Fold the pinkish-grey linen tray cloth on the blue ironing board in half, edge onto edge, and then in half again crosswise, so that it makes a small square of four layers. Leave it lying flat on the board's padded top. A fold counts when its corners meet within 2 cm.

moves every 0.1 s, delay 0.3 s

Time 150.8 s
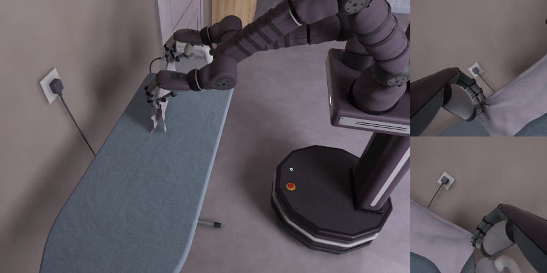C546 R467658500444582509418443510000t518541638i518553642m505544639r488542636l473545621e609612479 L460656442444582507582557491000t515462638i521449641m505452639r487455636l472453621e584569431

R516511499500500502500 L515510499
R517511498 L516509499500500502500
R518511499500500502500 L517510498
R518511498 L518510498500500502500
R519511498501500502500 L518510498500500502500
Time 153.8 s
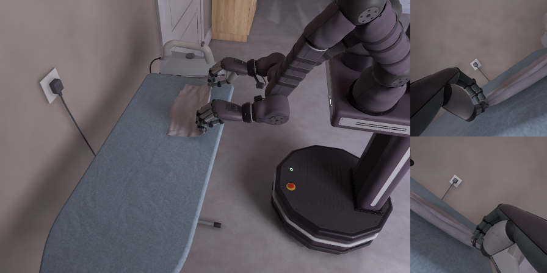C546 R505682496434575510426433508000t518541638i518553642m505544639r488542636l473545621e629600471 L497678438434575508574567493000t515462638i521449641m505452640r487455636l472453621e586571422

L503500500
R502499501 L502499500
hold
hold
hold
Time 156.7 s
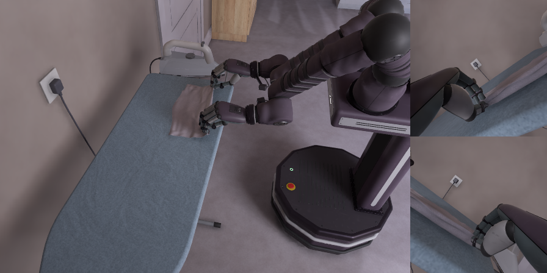C546 R508683495434574510426433508000t518541638i518553642m505544639r488542636l473545621e630600471 L499680438433574508574567493000t515462638i521449641m505452640r487455636l472453621e594581398

Le516529470
Le517531470
Le518534471
Le518537472
Le518539473
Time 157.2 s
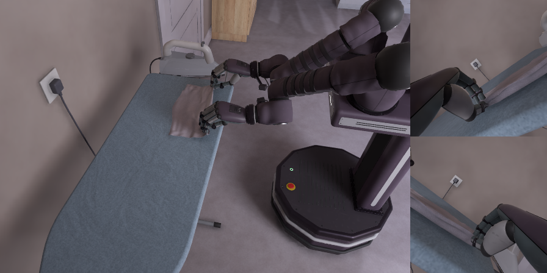C546 R508683495434574510426433508000t518541638i518553642m505544639r488542636l473545621e630600471 L499680438433574508574567493000t515462638i521449641m505452640r487455636l472453621e602593383

Le518542475
Le519544477
Le519545479
L501498501501501501500e518546482
Le518547484
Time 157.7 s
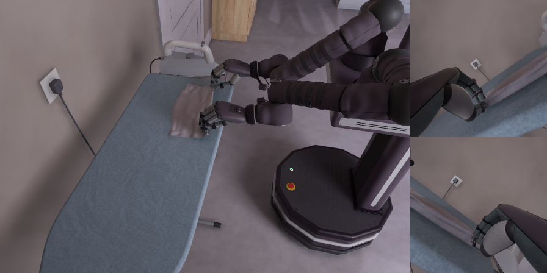C546 R508683495434574510426433508000t518541638i518553642m505544639r488542636l473545621e630600471 L499680438433574508574567493000t515462638i521449641m505452640r487455636l472453621e607605375

Le516541488
R501500501e493492507 L501499500
Re489486513
R501498501e485480516 L501498501
R500497501e487482516 L500496501500500499500
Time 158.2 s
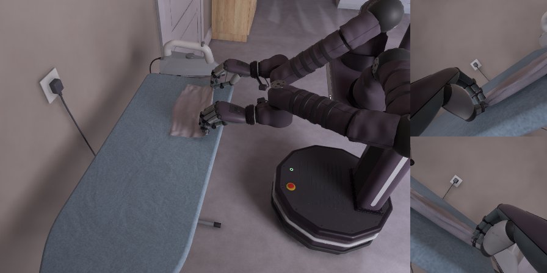C546 R508683495434574510426433508000t518541638i518553642m505544639r488542636l473545621e630600471 L499680438433574509573567493000t515462638i521449641m505452640r487455636l472453621e614623368

R499494501499499499500e490483514 L499493501
R498491501e495486511 L498490501500500498500
R498488502499500498500 L498488501500500498500
R498486501499500497500 L497487501499500497500
R498484501499500497500 L497486501499500497500
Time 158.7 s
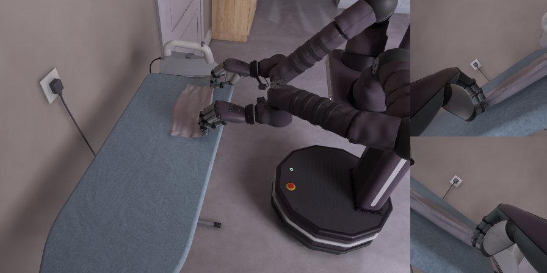C546 R507682495434575510426434508000t518541638i518553642m505544639r488542636l473545621e625592477 L499678438434574509574567493000t515462638i521449641m505452640r487455636l472453621e615623367

R498483501499500496500 L497484501499500496500
R498482501499500496500 L497482501499501496500e497472507
R498480500500501496500 L497480500499501496500
R499479500500501496500 L497479500499501496500
R500478499499501495500 L498477499499501495500
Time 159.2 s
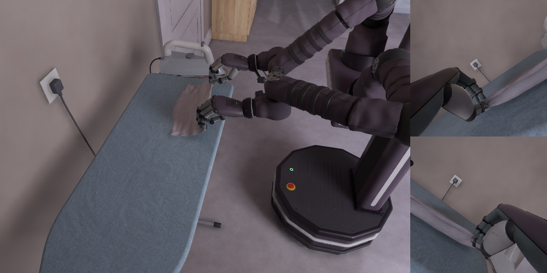C546 R506677496438578509423437509000t518542638i518553642m505544639r488542636l473545621e626588480 L497674438437577509577563492000t515462638i521449641m505452640r487455636l472453621e613615369

R501477500499501495500 L499477499499501495500
R502476499499501495500 L499476499499501495500
R502476499499501495500 L500476499499501495500
R503475498499502495500 L500475498499501495500
R504476497499502494500 L501475498499502494500e507459523
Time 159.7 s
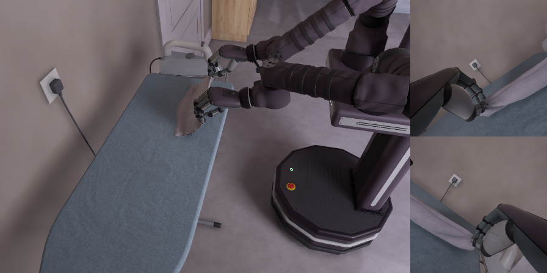C546 R506669495443582509419442511000t518542638i518553642m505544639r488542636l473545621e629582482 L496666437442581508581558490000t515462638i521449641m505452640r487455636l472453621e613601374

R505476496499501495500 L501476498499502494500e508459526
R506477495499501494500 L502477497499502494500e508459529
R507479496499502494500 L502479497499502495500e506459532
R507480497499502494500 L503481497499502495500
R508481496499502494500 L503483497499503495500
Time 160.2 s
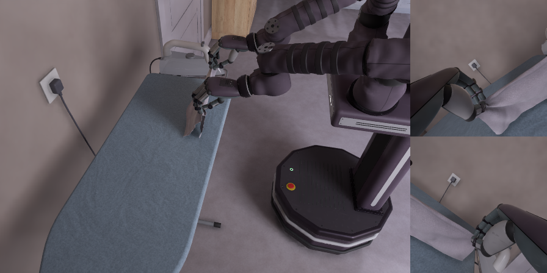C546 R507660494449586510416448513000t518542638i518553642m505544639r488542636l473545621e633576485 L496657436449586508585551488000t515462638i521449641m505452640r487455636l472453621e615584382

R508483495499502495500 L503483497499503495500
R508484495499502495500 L503485497499503494500
R508487495499502495500 L503485496
R508488496498502495500 L503486496499502496500
R508490495498502496500 L504487494499502497500
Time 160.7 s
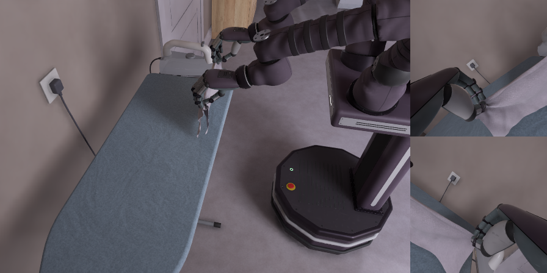C546 R510653492456589510412455517000t518542638i518553642m505544639r488542636l473545621e631563502 L497650435456590509588544484000t515462638i521449641m505452640r487455636l472453621e617567397

R508492495499502496500 L504489495499502497500
R508494495499502496500 L504490494499502497500
R507495496499502497500 L504494495499502497500
R507496496499502497500 L503497496499502497500
R506498497499502497500 L503498497499501497500
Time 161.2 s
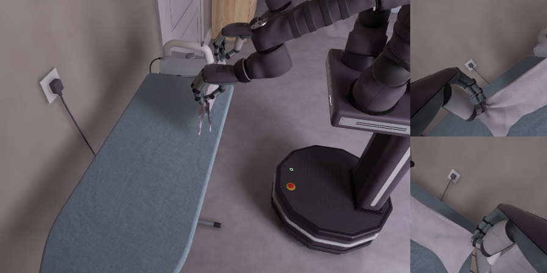C546 R513649489462592510410461520000t518542638i518553642m505544639r488542636l473545621e630559511 L498646433462592509590540480000t515462638i521449641m505452640r487455636l472453621e617556414

R506498497 L502498497499501497500
hold
hold
R502499500 L502499500
hold
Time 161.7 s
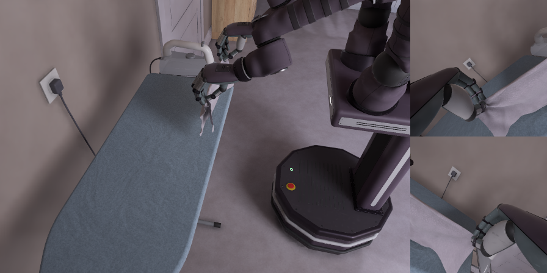C546 R516648488466594510409465523000t518542638i518553642m505544639r488542636l473545621e629558514 L499645431466594509591535478000t515462638i521449641m505452640r487455636l472453621e617554418

R501499501500501500500
hold
hold
hold
hold
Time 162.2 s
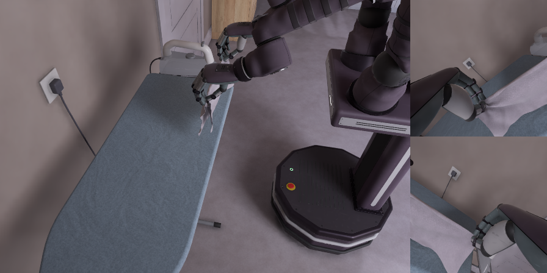C546 R516648487466594510409465524000t518542638i518553642m505544639r488542636l473545621e629558514 L499645431466594509591535478000t515462638i521449641m505452640r487455636l472453621e617554418

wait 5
R503499500500499499500 L503499501
R504499500 L505499500
R507500499499499498500 L508499499499500499500
R510500498499500498500 L510499498499500498500
R512500498499500497500 L512500498499500497500
R513501498499500497500 L513501497499500496500
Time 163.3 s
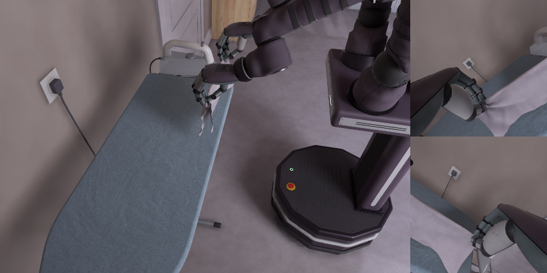C546 R516648487467594510409466523000t518542638i518553642m505544639r488542636l473545621e629557514 L499645431466594509591535478000t515462638i521449641m505452640r487455636l472453621e617554418

R513502497499500496500 L513501497499500496500
R513503497498500495500e502497504 L513502498498500496500
R512503498498500495500e501498505 L512504498498500496500
R511504498499500495500 L510504498498500495500
R509505499499500495500 L509505498498500495500
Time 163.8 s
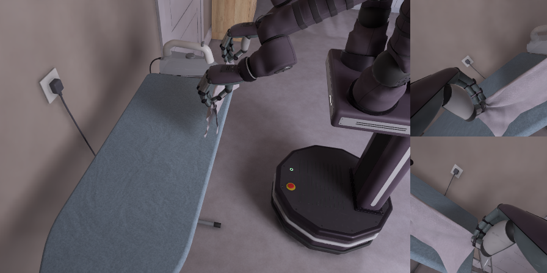C546 R521649486471595508408470523000t518542638i518553642m505544639r488542636l473545621e630556516 L504645430470595508592531477000t515462638i521449641m505452640r487455636l472453621e620553420

R507506499499500495500 L507505499499500495500
R503506500498500496500 L504506500499500496500
R501506500498500496500 L500507500498500496500
R497506502498500496500 L496506502498500496500
R493506503499500495500 L493506503498500496500
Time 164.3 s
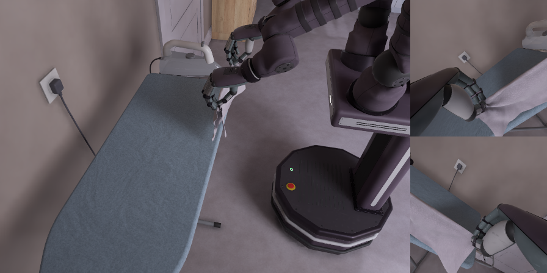C546 R525651485478597507406477524000t518542638i518553642m505544639r488542636l473545621e630556518 L508648429477597506594524477000t515462638i521449641m505452640r487455636l472453621e621552421

R490506504499500495500 L490505504498500496500
R487505505499500495500 L487505505498500496500
R486505506498500496500 L485504505499500495500
R484504507498500496500 L484504506499500495500
R484504507498500496500 L484504506499500496500
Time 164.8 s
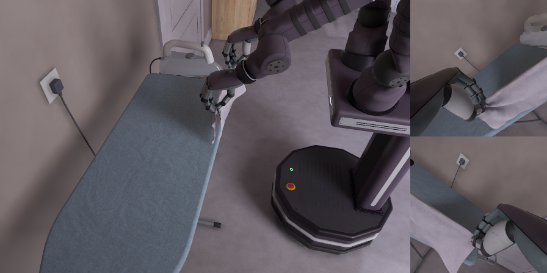C546 R524654485484599505405483525000t518542638i518553642m505544639r488542636l473545621e625557520 L506651429483598504596518476000t515462638i521449641m505452640r487455636l472453621e617553422

R483504507498500495500 L484504507499500496500
R483505506498499495500 L483504507498500496500
R482505506499500495500 L483505507498500495500
R482506506499500496500 L482505507498500496500
R482507506499500496500 L482506506499500496500
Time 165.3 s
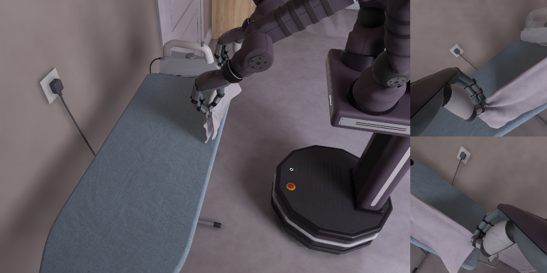C546 R517656487491600503404490525000t518542638i518553642m505544639r488542636l473545621e617560524 L499653431490599503596511476000t515462638i521449641m505452640r487455636l472453621e609555425

R482508506498500496500 L482507506499500496500
R482508507498500495500 L482508507499500496500
R483509507498500495500 L483509506498500495500
R483509506498500496500e477519513 L483509506498500496500
R484510506499500496500e476520514 L484510506499500496500
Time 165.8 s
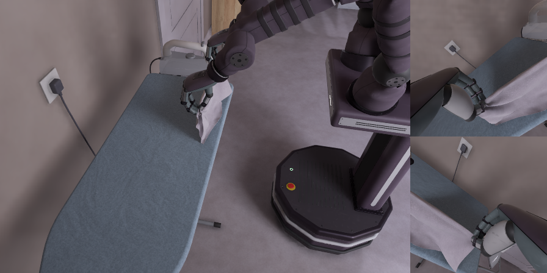C546 R510659489497600501403497525000t518542638i518553642m505544639r488542636l473545621e609566527 L492656433496600501597504476000t515462638i521449641m505452640r487455636l472453621e600559428

R484510505499500497500 L484510506499500496500
R484512506499500496500 L484511506499500496500
R485512506498500496500 L485512506499500497500
R485512506498500496500e480524510 L485512506499500497500
R485512506498500497500 L486513506499500497500
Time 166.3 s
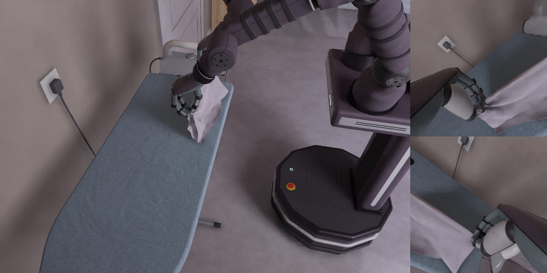C546 R503663491504600500403504525000t518542638i518553642m505544639r488542636l473545621e600573531 L485661436503600499597497476000t515462639i521449641m505452640r487455636l472453621e590564431

R485513506499500497500 L485513506499500496500
R485513506499500497500 L486513506499500496500
R486514505499500496500e481528507 L486513505499500496500
R487514505499500496500e482529507 L487513505498500497500
R488514506499500496500e483530506 L487513505498500497500
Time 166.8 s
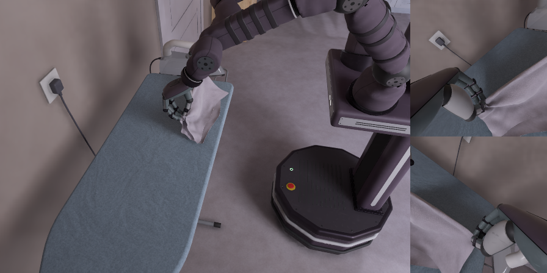C546 R496669493509600498404510525000t518542638i518553642m505544639r488542636l473545621e592582534 L478666438508600498597491476000t515462639i521449641m505452640r487455636l472453621e582570434

R488513505499500497500e485530503 L488513506499500497500
R489513505499500497500 L489512505499500496500
R489512504499500497500 L490512504499500496500
R491512503498500497500 L491511504
R491511504499500497500 L492511503499500497500
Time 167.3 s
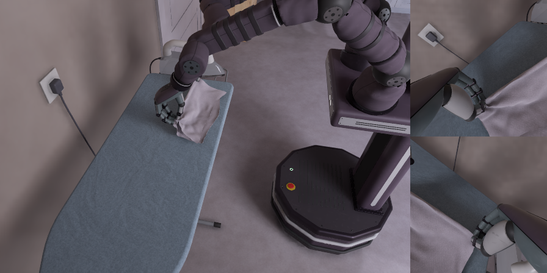C546 R491675495515599497404515524000t518542638i518553642m505544639r488542636l473545621e585593536 L472672439514599496596486476000t515462639i521449641m505452640r487455636l472453621e574578437

R492511504499500497500e489531500 L492510503499500497500
R493510503499500497500e490532499 L492509503
R494510504 L493509503499500498500
R494509504499500498500 L494508503
R495507503 L495507503499500499500
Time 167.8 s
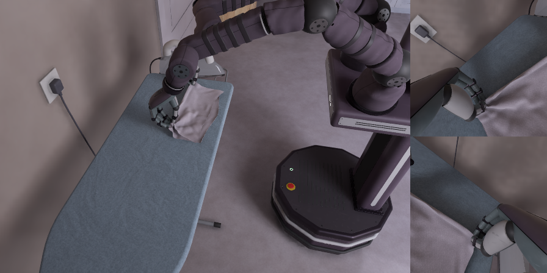C546 R486680496520598495405521524000t518542638i518553642m505544639r488542636l473545621e580606536 L468678441520598495595480476000t515462639i521449641m505452640r487455636l472453621e568587439

R496506503 L495506503500500499500
R497504502500500499500 L496504502500500499500
L498502501
R500500501 L500501501
hold
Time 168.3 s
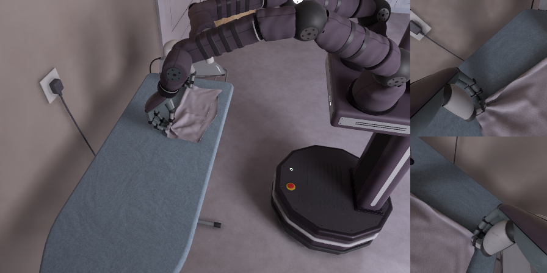C546 R484683497522597494406523524000t518542638i518553642m505544639r488542636l473545621e578613535 L465681441521597494595478476000t515462639i521449641m505452640r487455636l472453621e565591440

hold
hold
Ri501475488
hold
hold
hold
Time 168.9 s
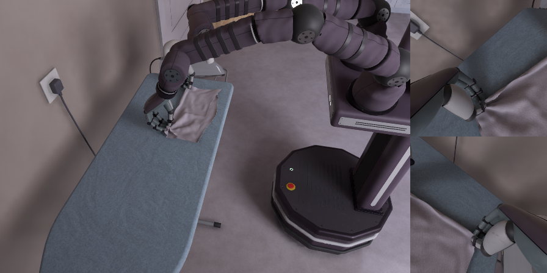C546 R483684497523597494406524524000t518542638i518553642m505544639r488542636l473545621e578616533 L464682442522597494594477476000t515462639i521449641m505452640r487455636l472453621e564593441

hold
R500500502500500501500t501526487i504476489 L499499501
R498500503500500502500t500518492i505480491m500498498r500503500l500503500 L496500502500500501500t501491497i499508497m500501499r500498500l500497500
R495501503500500504500t498497499i505494496m500509500r499513500l500508500 L494500502500500503500t500505500i500497499m499492501r500490500l500490500
R494500504501500505500t496489502i504498498m500510502r500509500l501506499 L493500503501500505500t500508501i500496500m499493501l501494499
R493500504501500507500t493475502i501513498m500515502r500519500l500515500 L493500503501500506500t500521501i500485500m500485501r500483500l501486500
R493499504502500508500t496484502i501508499m500507501r500506500l500507500 L493499503502500508500t500509501i500494500m500495500r500494500l500493500
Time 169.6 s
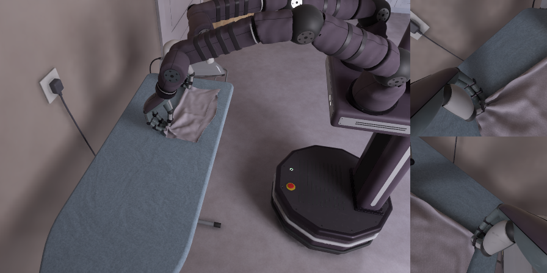C546 R482684497523597494406523524000t519542637i517554643m504544639r488543636l473546621e578617533 L464682442522597494595477476000t515462639i521449641m505452640r487455636l472452621e564593441

R493499503502500509500t499485501i500513500m500513501r500511500l500511500 L492498503502500508500t500511500i500490500m500490500r500489500l500488500
R493498503502500509500t501494500i500506500r500507500l500509500 L492497503503500509500l499491500
R493497503502500509500t501497500l500509500 L492497504503500509500
R493497503502500509500l500505500 L493497504503500509500
R493497503502500508500 L493497504502500508500
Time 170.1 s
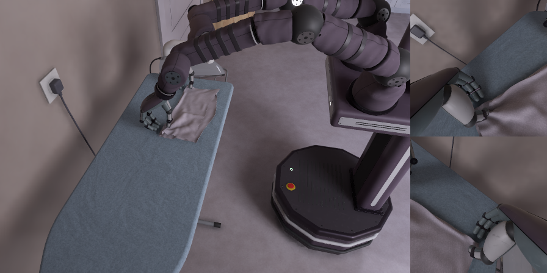C546 R478685498514599496404514524027t514520640i521563640m504561640r487562636l473561621e578614535 L460683443513599496596486476025t515478640i521438640m504438640r487438636l473436621e564593440

R493497503502500507500 L493497504502500507500
R493497503502500506500 L493497503501500507500
R494496503502500506500 L494496503501500507500
R496493503502500506500 L495493503501500506500
R498489502502500506500 L497489502502500506500
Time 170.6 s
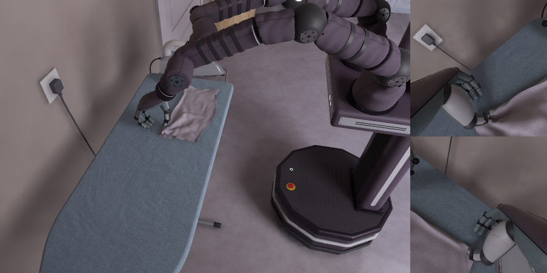C546 R474684500502600499403502525036t515516640i521568640m504568641r487568636l473570621e579610535 L456682444502600499597498476036t515483639i521433641m504433641r487432636l472429621e565592439

R500485501502500506500 L500485502502500506500
R502482501501500506500 L502482500502500506500
R505480500501500505500 L505479500501500505500
R507479500501500505500 L506478500501500504500
R508480499 L508480500501500504500
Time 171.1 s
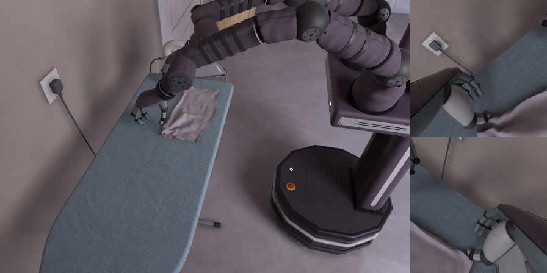C546 R471682500494600502403494524036t515517640i521568640m504568641r487568636l473570621e580607534 L453679445493600501597507476036t515483639i521433641m504433641r487432636l472429621e566590438

R508483499501500503500 L508483499
R507487499 L507487499
R506490499 L505490499500500501500
hold
L502496500
